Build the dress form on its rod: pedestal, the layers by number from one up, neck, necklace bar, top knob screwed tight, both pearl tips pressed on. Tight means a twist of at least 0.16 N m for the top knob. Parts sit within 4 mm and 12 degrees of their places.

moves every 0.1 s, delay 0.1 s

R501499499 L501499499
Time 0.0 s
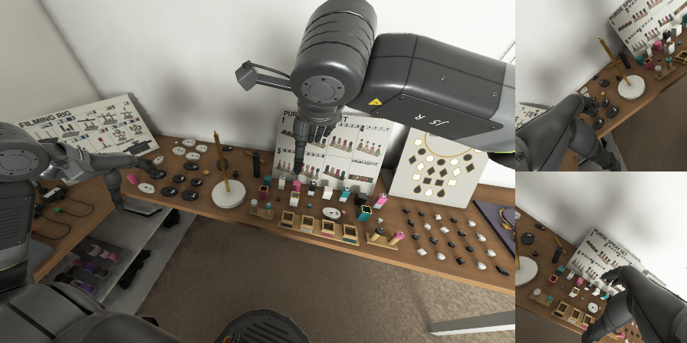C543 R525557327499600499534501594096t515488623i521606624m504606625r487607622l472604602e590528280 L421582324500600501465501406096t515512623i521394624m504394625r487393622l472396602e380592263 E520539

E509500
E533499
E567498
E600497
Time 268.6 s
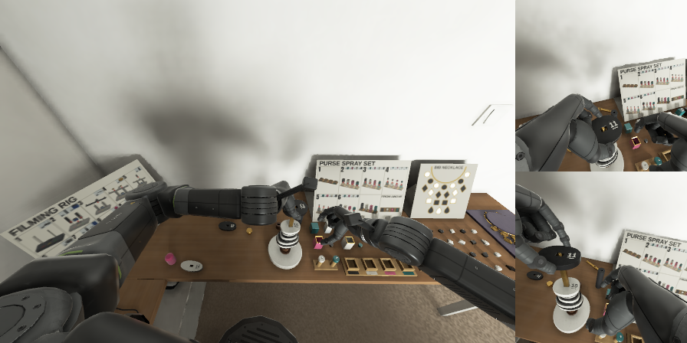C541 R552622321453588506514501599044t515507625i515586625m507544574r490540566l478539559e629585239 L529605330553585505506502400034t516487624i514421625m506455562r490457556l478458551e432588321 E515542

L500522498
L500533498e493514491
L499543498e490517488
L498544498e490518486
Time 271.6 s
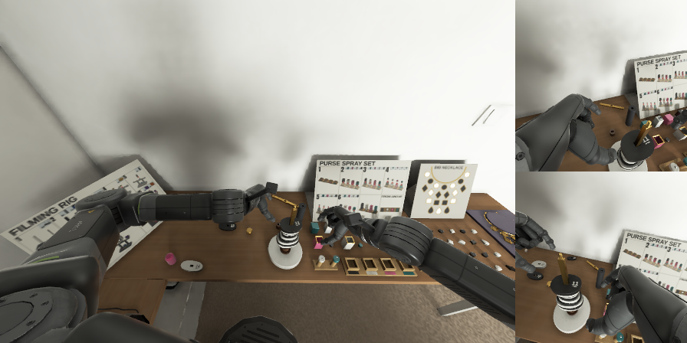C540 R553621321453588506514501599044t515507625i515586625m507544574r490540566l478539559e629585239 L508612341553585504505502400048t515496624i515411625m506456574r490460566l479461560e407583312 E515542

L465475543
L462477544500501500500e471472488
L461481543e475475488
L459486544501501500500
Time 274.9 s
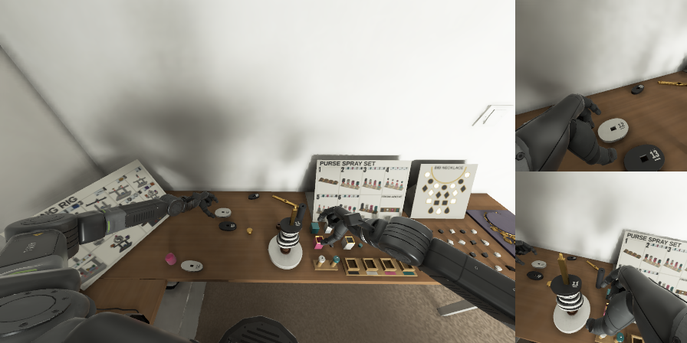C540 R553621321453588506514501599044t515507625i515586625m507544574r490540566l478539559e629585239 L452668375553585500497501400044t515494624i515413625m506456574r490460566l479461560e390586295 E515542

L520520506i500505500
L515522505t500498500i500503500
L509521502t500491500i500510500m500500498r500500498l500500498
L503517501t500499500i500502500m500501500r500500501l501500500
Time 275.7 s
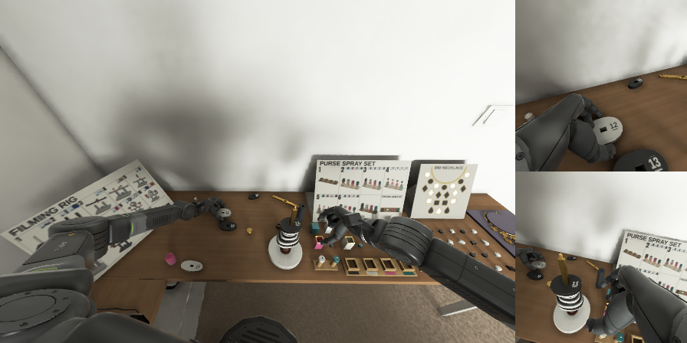C541 R553622321453588506514501599044t515507625i515586625m507544574r490540566l478539559e629585239 L457678377553585500498501400038t516489624i515416625m506456575r490460566l479461560e399594299 E515542

Lt499501500
hold
Lt499497500i500503500
Lt499495500i500505500
hold
Li500505500
Lt499496500i500505500
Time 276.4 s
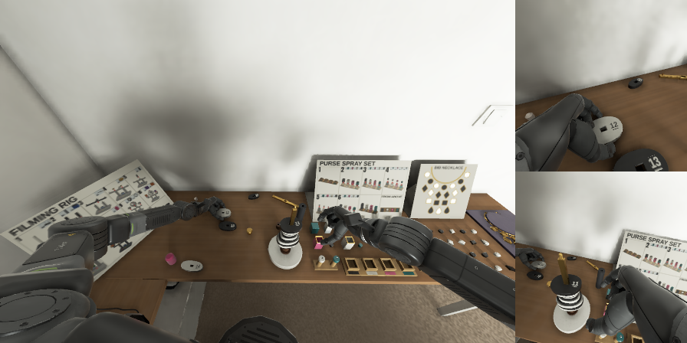C540 R553622321453588506514501599044t515507625i515586625m507544574r490540566l478539559e629585239 L457678377553585500498501400033t516486625i515422625m506456575r490460566l479461560e399594299 E515542

Li500505500
Lt499498500i500503500
Lt500489499i501510499m500500498r500500498l500500498
L500498499t500482497i501517497m500500497r500500497l501500497
L502487498t501479496i502519496m500500497
L504474497t501478496i502521495m500500497r500500497l501499497
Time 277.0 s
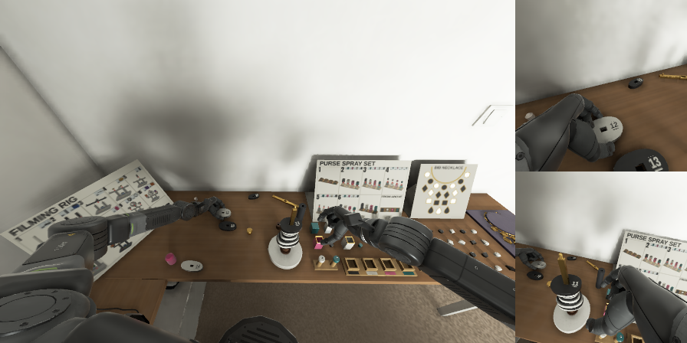C541 R553622321453588506514501599044t515507625i515586625m507544574r490540566l478539559e629585239 L457678377553585500498501400030t515484624i515424626m506456572r490460564l479461558e398593298 E515542

L509460493500499500500i502522495m500500497r500500497
L514453486500498500500i502522495m500500497r500500497l500500498
L520449482501498500500m500500497r500500497l500500498
L524451480501498500500
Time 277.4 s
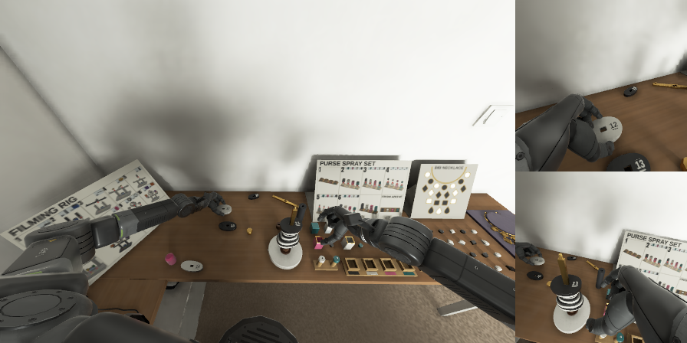C541 R553622321453588506514501599044t515507625i515586625m507544574r490540566l478539559e629585239 L461662373553585501500501400029t515484625i514424625m506456569r490460560l479460555e391592291 E515542

L528455480500498500500m500500497r500499497l500499498
L530457479
L533459478500499500500m500500497l500499498
L534460476500498500500r499499499e504501505
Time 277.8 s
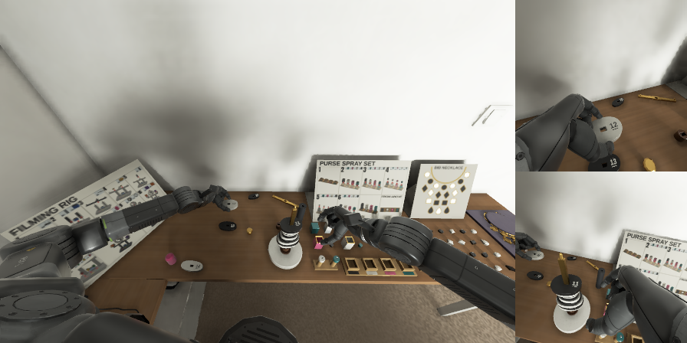C541 R553622321453588506514501599044t515507625i515586625m507544574r490540566l478539559e629585239 L474643364553585503503502400029t515484625i514424625m506456565r491459557l479459552e389591290 E515542

L536462475e507503508
L535463474500498500500m500499499r499499499l500499499
L536464474
L535464474499499500500
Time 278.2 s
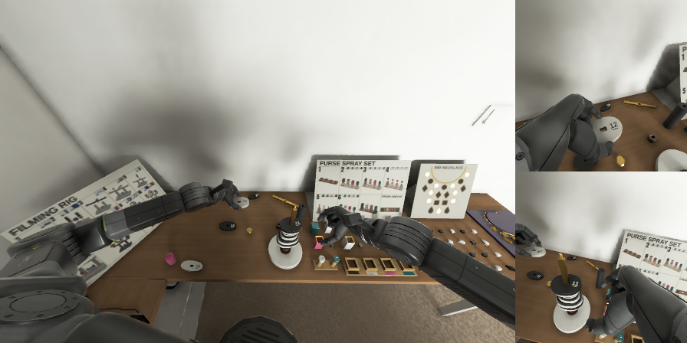C540 R553621321453588506514501599044t515507625i515586625m507544574r490540566l478539559e629585239 L486630356552585505506502400030t515484625i514424625m506455563r490458556l478458551e393593293 E515542

L536464475499499500500
L537464475500498500500
L537465474500498500500
L535464473e540507526
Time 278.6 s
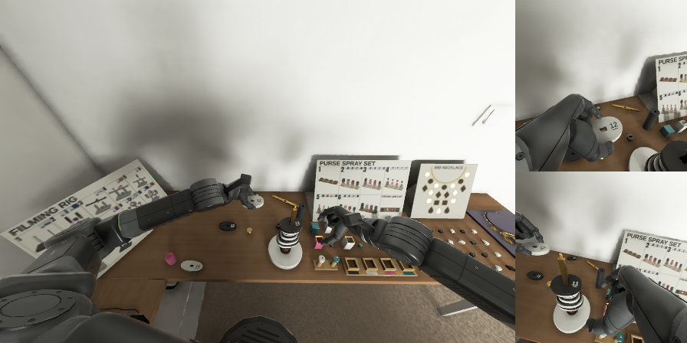C540 R553621321453588506514501599044t515507625i515586625m507544574r490540566l478539559e629585239 L500616346552585506508502400030t515484625i514424625m506455563r490458556l478458551e406598301 E515542

L533463473500499500500e543502528
L530464476500499500500e545499527
L524471481500499500500e540497522
L517479487500499500500
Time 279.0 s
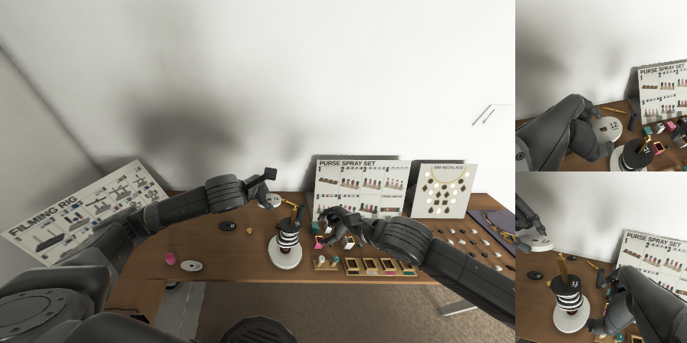C541 R553621321453588506514501599044t515507625i515586625m507544574r490540566l478539559e629585239 L512602336553585507510502401030t515484625i514424625m506455563r490458556l478458551e422599311 E515542

L508489493t500478495r500499500
L502495497
hold
hold
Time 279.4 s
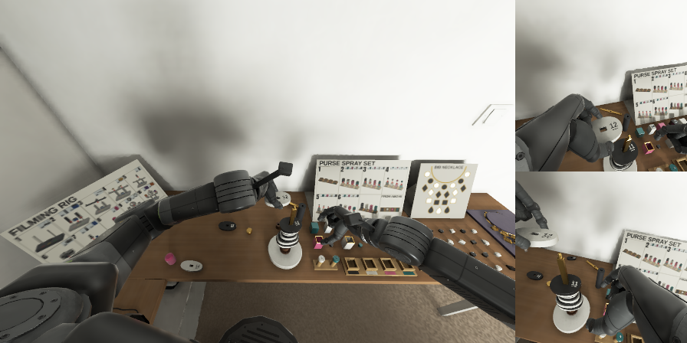C541 R552621321453588506514501599044t515507625i515586625m507544574r490540566l478539559e629585239 L516598334552585508511502401030t514484624i514424625m506455563r490457556l478458551e426598313 E515542

hold
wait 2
L499499499
L498500499
hold
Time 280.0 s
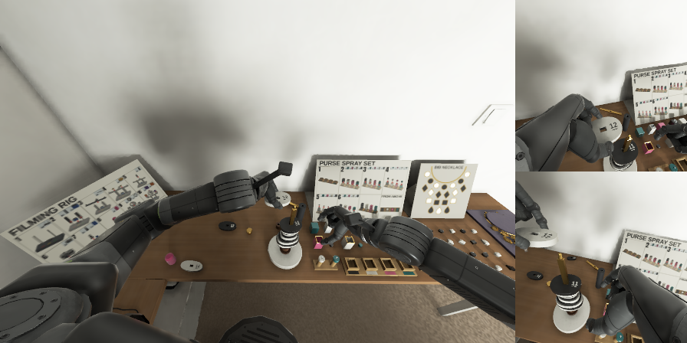C541 R553621321453588506514501599044t515507625i515586625m507544574r490540566l478539559e629585239 L516598334552585507511502401030t514484624i514424625m506455563r490457556l478458551e426598313 E515542

hold
hold
L509499496500499500500
L518499493
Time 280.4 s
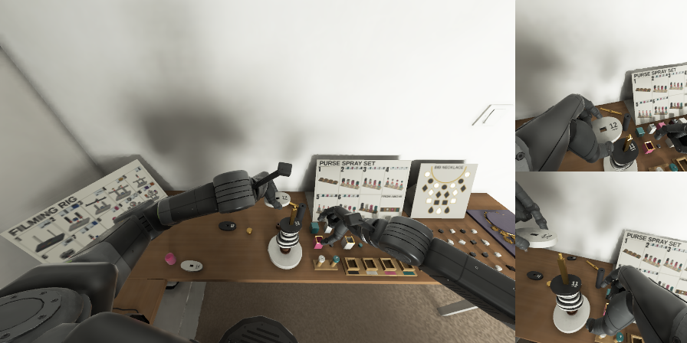C541 R553621321453588506514501599044t515507625i515586625m507544574r490540566l478539559e629585239 L516598333552585508511502401030t514484624i514424625m506455563r490457556l478458551e427598313 E515542

L527500491500499500500
L528501491500498500500
L523502492
L516503493500499500500
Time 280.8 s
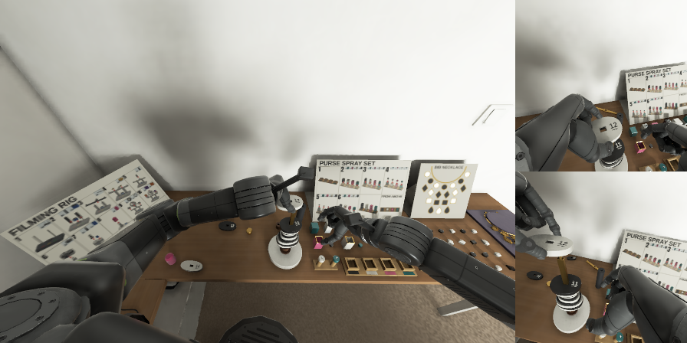C541 R552621321453588506514501599044t515507625i515586625m507544574r490540566l478539559e628585239 L527599330552585509513502401030t514484624i514424625m506455563r490457556l478458551e439600315 E515542

L507506496
L501508498e498502499
L498508499
L498506499
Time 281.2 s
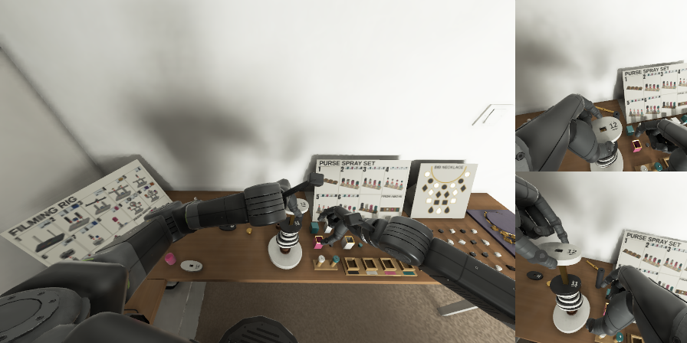C541 R552621321453588506514501599044t515507625i515586625m507544574r490540566l478539559e629585239 L529602329552585509514502401030t514484624i514424625m506455563r490457556l478458551e441601315 E515542

L499503499t502479496
hold
hold
hold
hold
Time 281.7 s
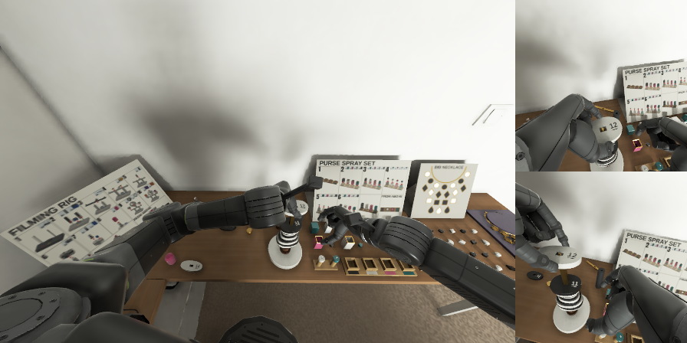C541 R552621321453588506514501599044t515507625i515586625m507544574r490540566l478539559e629585239 L529603329552585509514502401030t515484624i514424625m506455563r490457556l478458551e440601314 E515542

hold
L499499500
L499500500
L499501500
L499502500
L499503500
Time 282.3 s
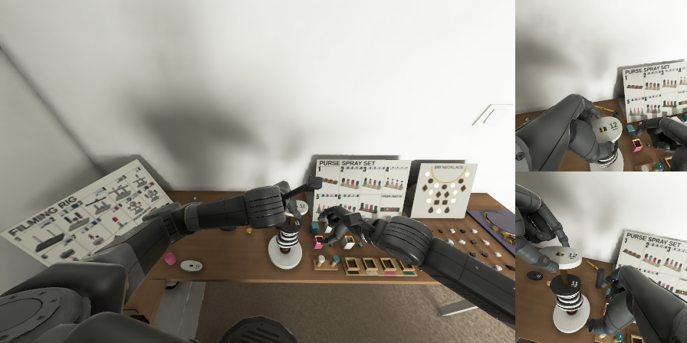C540 R552621321453588506514501599044t515507625i515586625m507544574r490540566l478539559e629585239 L529604330552585509514502401030t515484624i514424625m506455563r490457556l478458551e440602314 E515542

L499506500
L499510500
L499519500
L499527500
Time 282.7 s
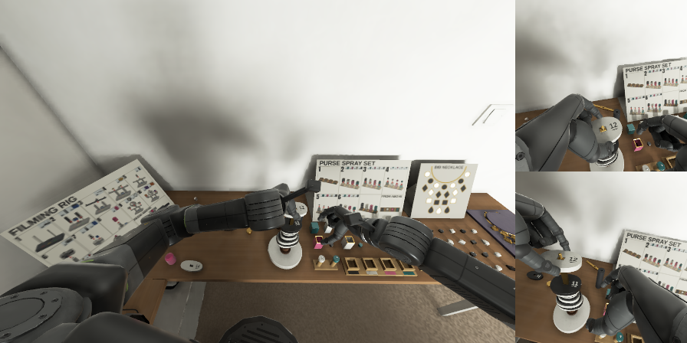C540 R552621321453588506514501599044t515507625i515586625m507544574r490540566l478539559e629585239 L529610330552585508514502401030t515484624i514424625m506455563r490457556l478458551e438604312 E515542

L499535499e486512487
L499536499e487511487
L499531499e490509489
L499521499e494507492
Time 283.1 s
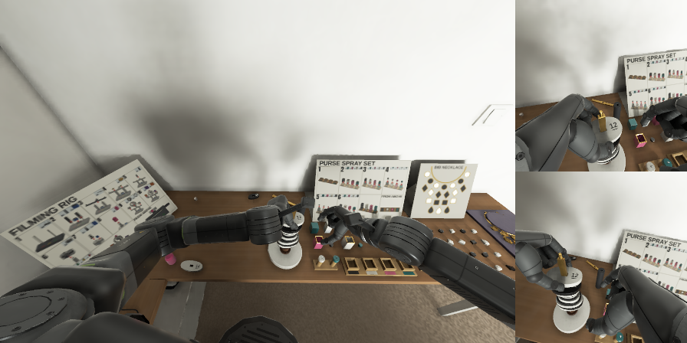C541 R553621321453588506514501599044t515507625i515586625m507544574r490540566l478539559e629585239 L529623330552585509514502401030t515484624i514424625m506455563r490457556l478458551e434608307 E515542

L499509499e497503496
L499503499
hold
hold
Lt501489499i502511499
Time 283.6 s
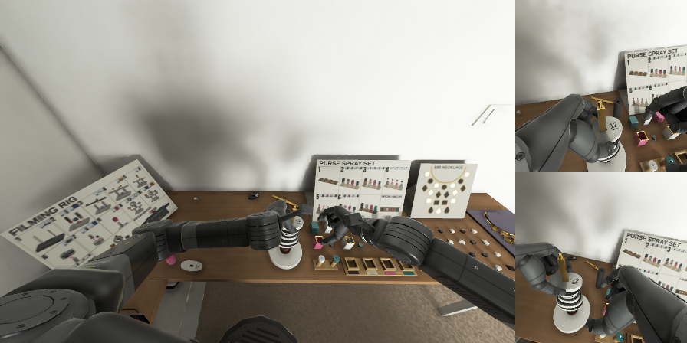C540 R553621321453588506514501599044t515507625i515586625m507544574r490540566l478539559e629585239 L529625330552585509514502401031t515485624i515424626m506455563r490457556l478458551e433609306 E515542

L500500500t499500500i499500500
Lt500501500i500499500
Lt500501500i500499500
Lt500502500i500498500
Lt500502500i500498500
Lt500508500i500492500m500501504r500501502l500501503
Lt500505500m500500506r500502506
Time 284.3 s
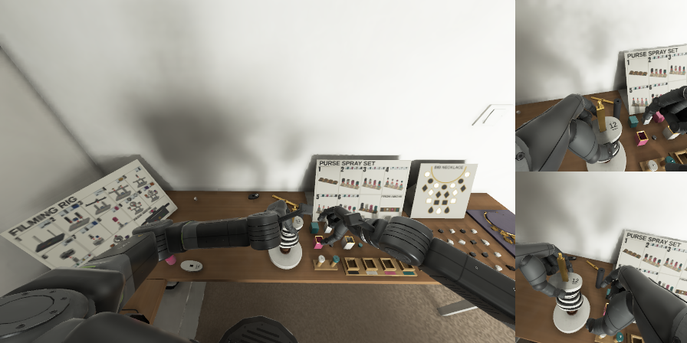C540 R552621321453588506514501599044t515507625i515586625m507544574r490540566l478539559e629585239 L529625330552585509514502401040t515491624i514417626m506456565r490458558l478459552e433609306 E515542

Li501495500m500500506r500500505l501502506
Lm500500506r500501503l500501503
Lm500501505r500500502l500500503
Lr500500502l500500502
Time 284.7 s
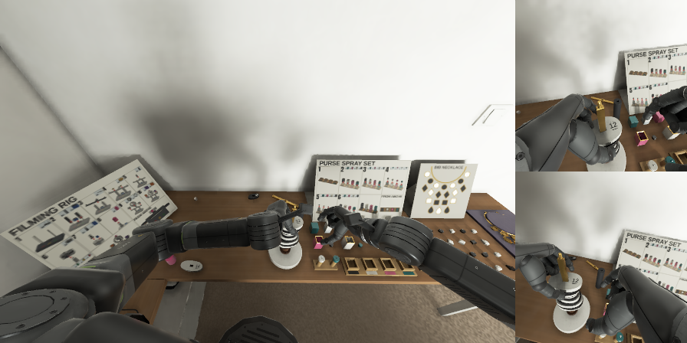C540 R552621321453588506514501599044t515507625i515586625m507544574r490540566l478539559e629585239 L529625330552585509514502401043t515493624i515414626m506456572r490459562l478460556e433609306 E515542

L494494498r500500502
L486487497m500500501r500500502l501500501
L473482497r500500502l501500501
L459484498500501500500e459486497
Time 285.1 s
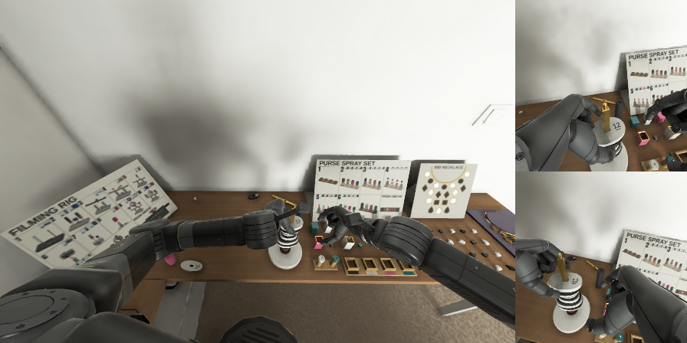C540 R552621321453588506514501599044t515507625i515586625m507544574r490540566l478539559e628585239 L522620329552585509514502401043t515493624i515414626m506456574r490459565l479460559e429608306 E515542

L450490505500503500500r500501501e443480492
L448498516500505500500r500501501l500501501e436474487
L450506526500505500500e438471482
L453511531500505500500e445469480
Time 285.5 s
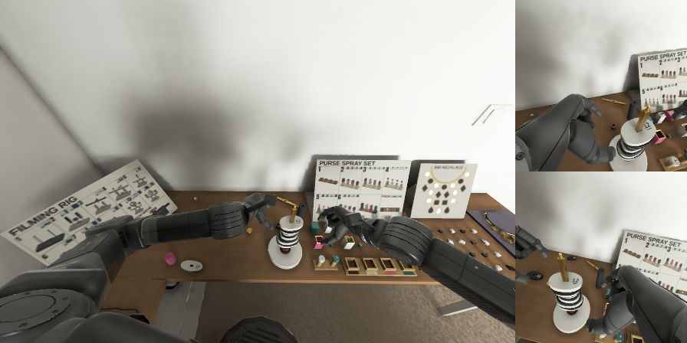C540 R553621321453588506514501599044t515507625i515586625m507544574r490540566l478539559e629585239 L503620336552585506508502400043t515493624i515414626m506456574r490460566l478461560e406598302 E515542

L457516532500505500500e454470480
L458523531500505500500
L460528528500504499500
L460533524500504499500
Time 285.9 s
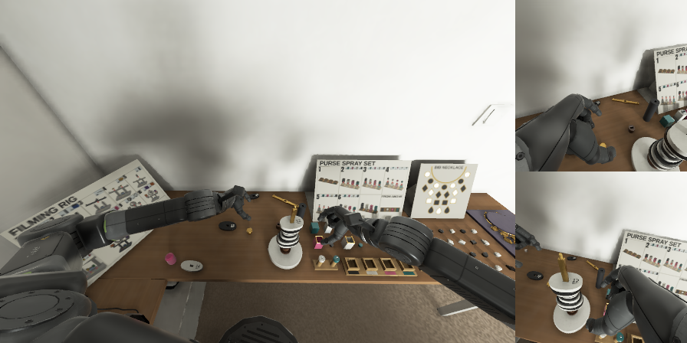C540 R553621321453588506514501599044t515507625i515586625m507544574r490540566l478539559e629585239 L488629347553585502502501400043t515493624i515414626m506456574r490460566l478461560e390588294 E515542

L462537520500504500500
L463540516500504500500
L465542512500503500500
L466543509501503500500
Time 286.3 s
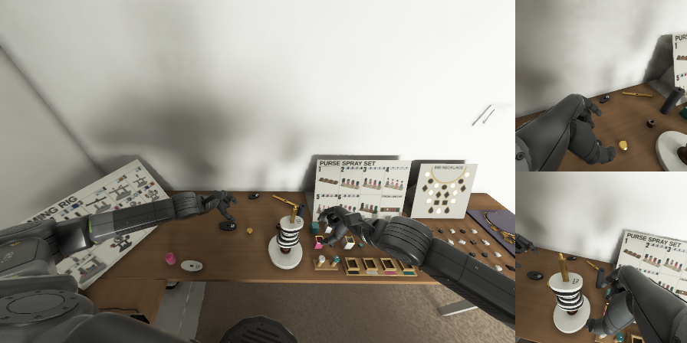C540 R553621321453588506514501599044t515507625i515586625m507544574r490540566l478539559e629585239 L474644354553585499496501400043t515493624i515414626m506456574r490460566l478461560e384584288 E515542

L468543505500503500500
L469543503500503500500
L473538502
L479531500
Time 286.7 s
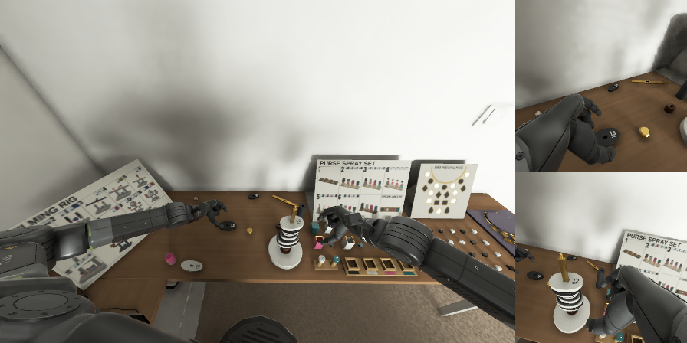C540 R553621321453588506514501599044t515507625i515586625m507544574r490540566l478539559e629585239 L461662356553585497492501400043t515493624i515414626m506456574r490460566l478461560e384585286 E515542

L487519500500501500500
hold
hold
L501499499
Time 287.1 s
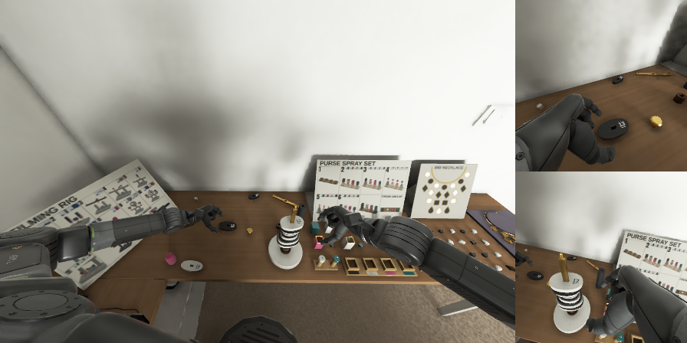C541 R553621321453588506514501599044t515507625i515586625m507544574r490540566l478539559e629585239 L458667356553585496491501400043t515493624i515414626m506456574r490460566l478461560e384586287 E515542

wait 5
L502499500
hold
hold
hold
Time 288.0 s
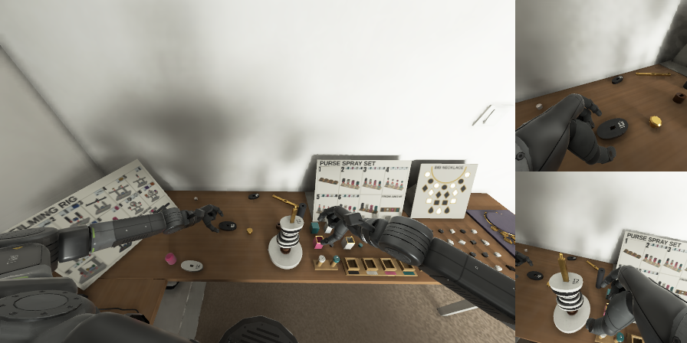C540 R553621321453588506514501599044t515507625i515586625m507544574r490540566l478539559e629585239 L458667356553585496491501400043t515493624i515414626m506456574r490460566l478461560e384586287 E515542

L508505503t500497500i500502500
L516512506501501500500t500495500i500504500
L520519507500502500500i500504500
L517521506t500501500i500499500
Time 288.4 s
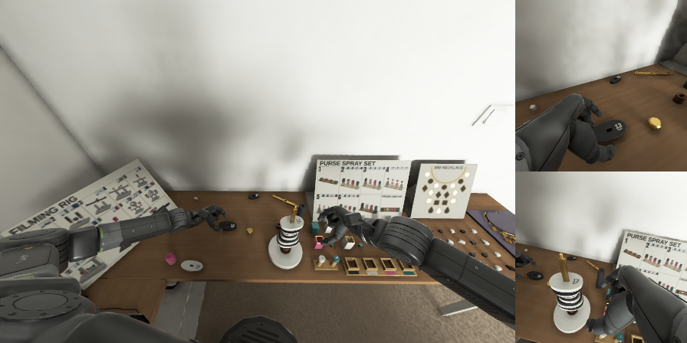C540 R553621321453588506514501599044t515507625i515586625m507544574r490540566l478539559e629585239 L464672358553585495490501401037t515489624i515418626m506456574r490460566l478461560e389591289 E515542

L510520504t500495500i500505500m500500499r500500499l500500499
L503517501t500499500i500502500m499500500r501500500l501500500
L499511499t500496500i500504500r500500499
Lt501500500i500500499m500500501r500500501
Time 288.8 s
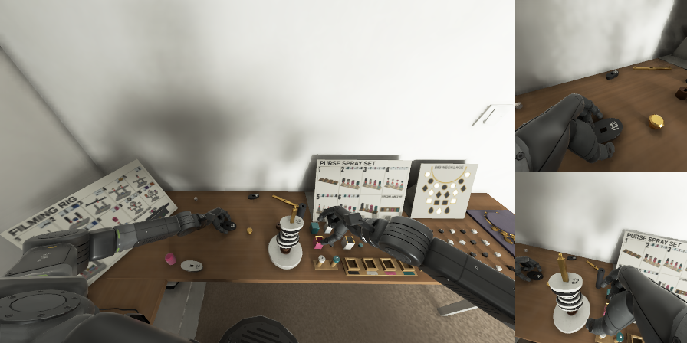C541 R553621321453588506514501599044t515507625i515586625m507544574r490540566l478539559e629585239 L465678359553585495490501401034t515487624i515420626m506456574r490460566l479461559e393595291 E515542

Lt500499500
Li500499500
Lt499500500
Lt499495500i500505500
Li500505500
hold
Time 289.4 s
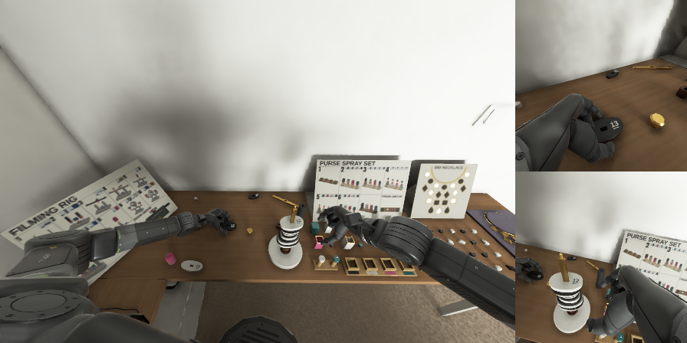C540 R553621321453588506514501599044t515507625i515586625m507544574r490540566l478539559e629585239 L465678359553585496490501401031t516485624i515422625m506456575r490460567l479461560e393595291 E515542

Lt499496500i500504500
Lt499496500i500504500
Lt499496500i500504500
Lt499499500i500501500
Lt499492499i500508499m500500498r500500498l500500499
L501494499t500484497i501515497m500500497r500500497l500500497
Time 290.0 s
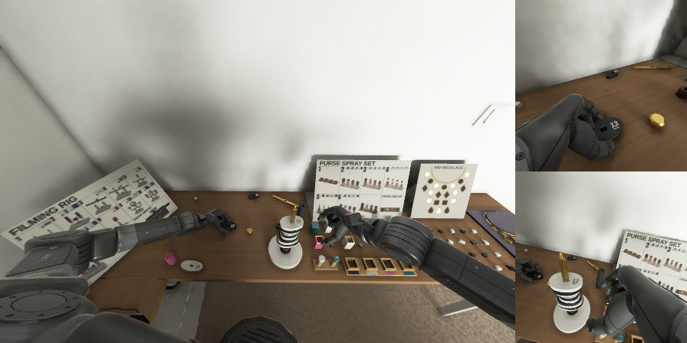C540 R553621321453588506514501599044t515507625i515586625m507544574r490540566l478539559e629585239 L465678359553585496490501401026t516482625i515426625m506456574r490460566l479461559e393595291 E515542

L502482498t500479495i502519495m500500497r500500497e493491499
L506466497501499500500t501483496i502516496m500500497r500500497l501500497e488487496
L511455494501498500500t501488498i502511498m500500497r500500497l501499497e487486494
L518449490500497500500t501491499i501509499m500500497r500500497e488488494
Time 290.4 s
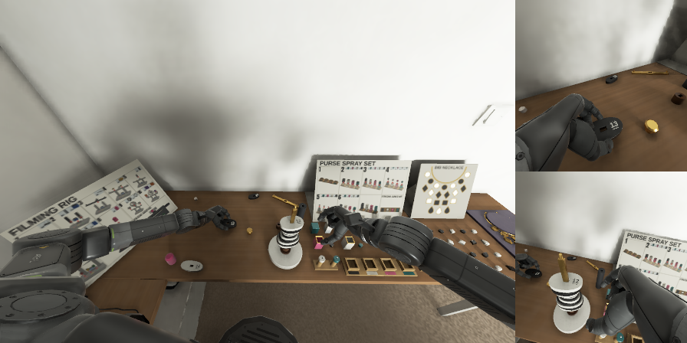C541 R553621321453588506514501599044t515507625i515586625m507544574r490540566l478539559e629585239 L468665357553585497492502400024t515481624i515427625m506456569r490460561l479460555e389591289 E515542

L522447489500496500500t501488498i501512498m500500497r500500497l500500498e492490497
L525450487500496500500t501486497i501514497m500500497r500500497l500500498
L528452486500497500500t501484497i501516497m500500497l500500498
L530454485500497500500t501482496i502518496m500500497r500499498l500499498
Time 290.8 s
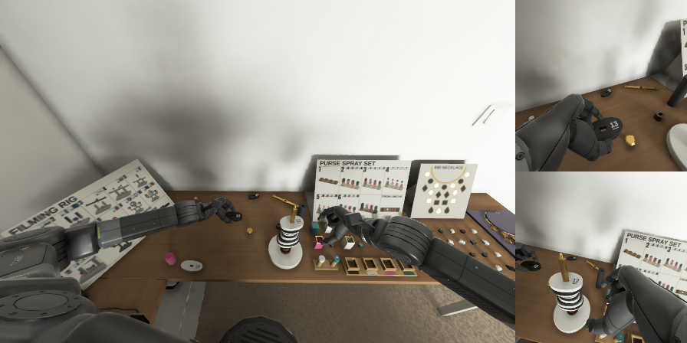C540 R553621321453588506514501599044t515507625i515586625m507544574r490540566l478539559e629585239 L477648353553585500497502400024t515480624i515427625m506456566r491460559l479460553e387588288 E515542

L532455484500497500500t502480496i503520495m500500497
L532457483500497500500t502479496i503521495m500499498l500499499
L533457483500497500500r499499499l500499499
L533459483500497500500e522508520
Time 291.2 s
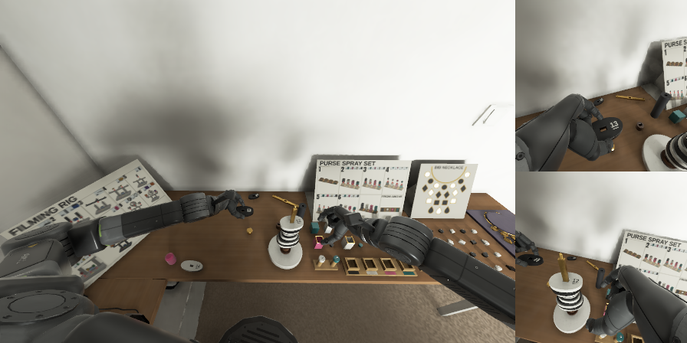C540 R553621321453588506514501599044t515507625i515586625m507544574r490540566l478539559e629585239 L489630347553585502501502400024t516480625i515427625m506455563r490459557l479459551e391591293 E515542

L535459482500497500500e528509524
L536459482500497500500t501479495r500498499e534510527
L535460481499497500500e540511529
L533460482499496500500e545508530
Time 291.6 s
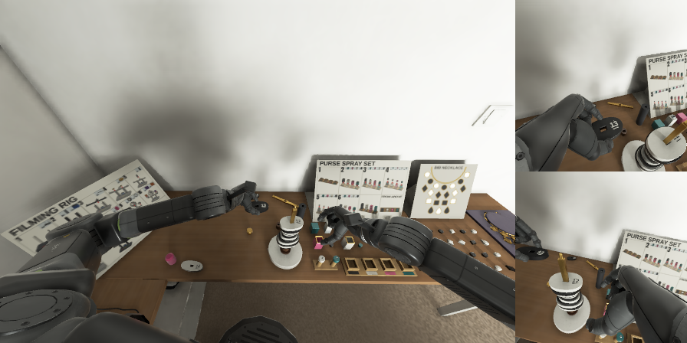C540 R553622321453588506514501599044t515507625i515586625m507544574r490540566l478539559e629585239 L503614340553585505506502400024t516480625i514427625m506455563r490457556l478459551e404595303 E515541

L532459483500496500500e548503531
L527463486
L519472490500498500500
L511482494
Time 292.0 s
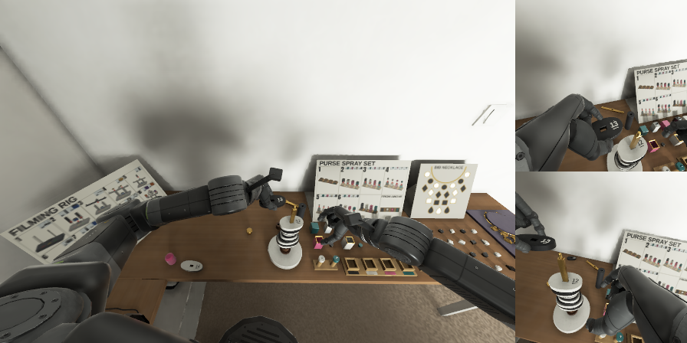C541 R552621321453588506514501599044t515507625i515586625m507544574r490540566l478539559e629585239 L514600334552585507510502401024t516480625i514427625m506455563r490457556l478459551e421595313 E515542

Lt500486497i502515497m500500499
Lt500491498i502510498l500499500
L498499499
L499499499
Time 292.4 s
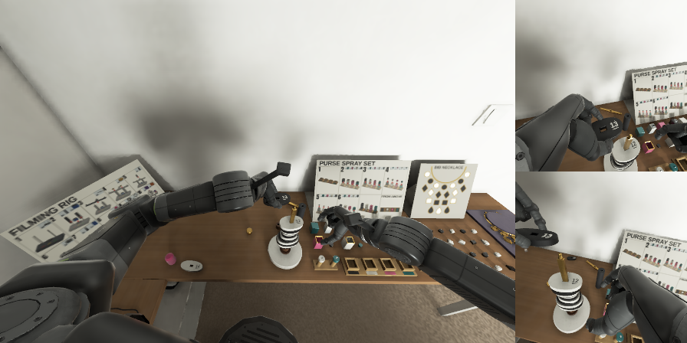C541 R553621321453588506514501599044t515507625i515586625m507544574r490540566l478539559e629585239 L515598334553585507511502401025t515481624i515427625m506455562r490457556l478458551e423595314 E515542

Li501509499
hold
hold
hold
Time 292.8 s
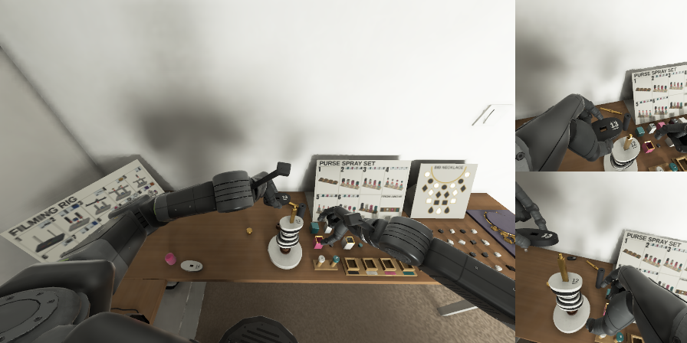C541 R553621321453588506514501599044t515507625i515586625m507544574r490540566l478539559e629585239 L515598334553585507511502401025t515481624i515427626m506455562r490457556l478458551e424595314 E515542

hold
hold
L498499499
hold
L498499499
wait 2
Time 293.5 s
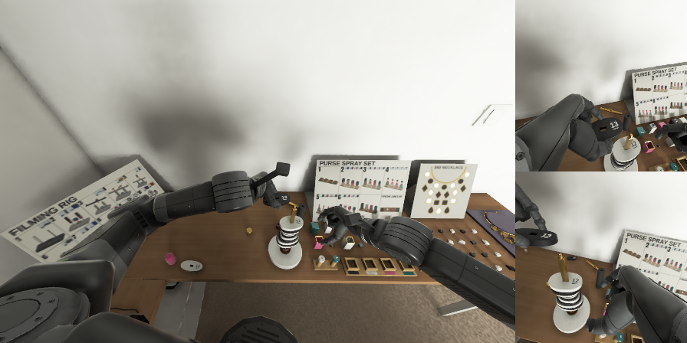C541 R553621321453588506514501599044t515507625i515586625m507544574r490540566l478539559e629585239 L515598334553585507511502401025t515481624i515427626m506455562r490457556l478458551e423595314 E515542

hold
L509499496500499500500
L519499493500498500500t502490499i501510498
L528500490500497500500
L530501490500497500500
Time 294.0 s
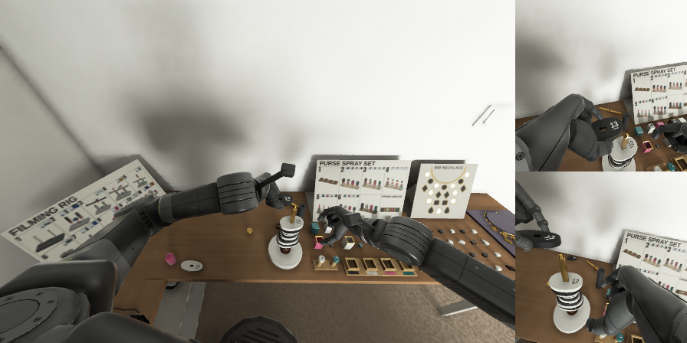C541 R553621321453588506514501599044t515507625i515586625m507544574r490540566l478539559e629585239 L520599332552585508512501401025t516481624i515427626m506455562r490457556l478458551e432596316 E515542

L525502492500497500500e531501505
L516503494
L506505497
L501507498
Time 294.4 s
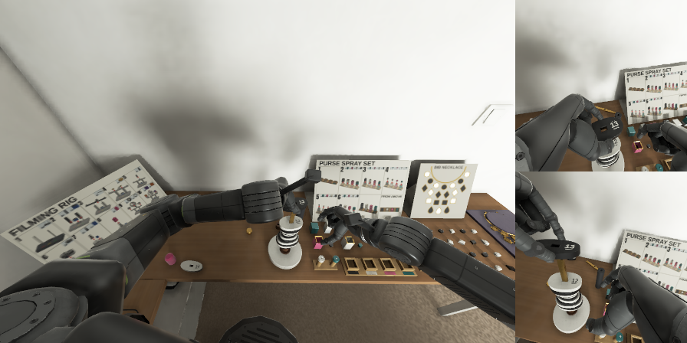C540 R552622321453588506514501599044t515507625i515586625m507544574r490540566l478539559e628585239 L528601329552585509516501401025t516481625i515427625m506455562r490457556l478458551e440597317 E515541

L499508499
L499507499
hold
hold
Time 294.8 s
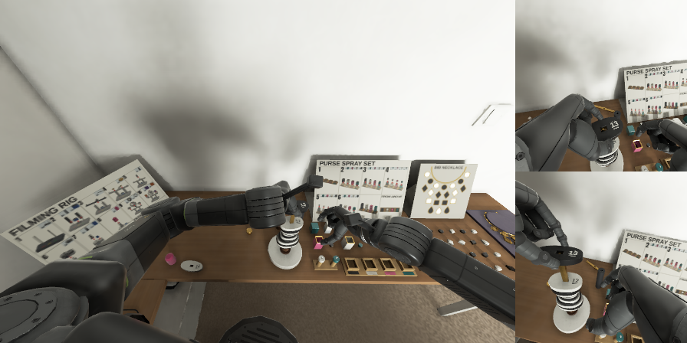C541 R552622321453588506514501599044t515507625i515586625m507544574r490540566l478539559e629585239 L529603329552585509516501401025t516481625i515427625m506455562r490457556l478458551e440599316 E515542

hold
hold
hold
L498499499
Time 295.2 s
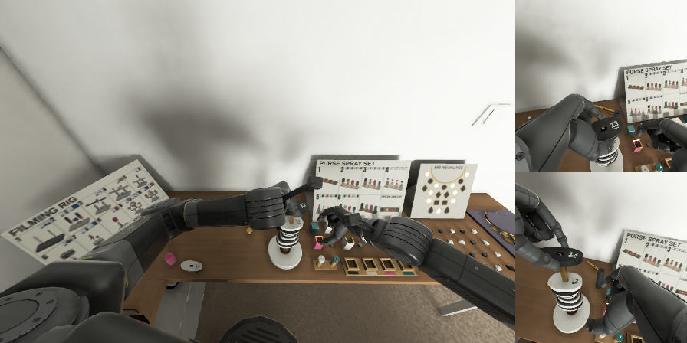C541 R552622321453588506514501599044t515507625i515586625m507544574r490540566l478539559e629585239 L529603329552585509516501401025t516481625i515427625m506455562r490457556l478458551e440599316 E515542

L498500500
L498502500
L498504499
L499506499
